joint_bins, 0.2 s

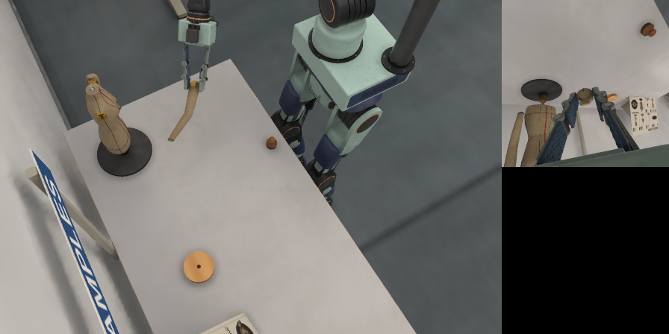R joints 96 63 54 121 -20 28 -84, 393 -166 206, 39 50 -77, -73 68 7, 32. Torso joints 456. Base. Camera 645 615 1344, -21 -36 -91, -88 48 1

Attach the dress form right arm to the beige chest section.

114 96 126 146 138 106 159 40 128 128 128 128
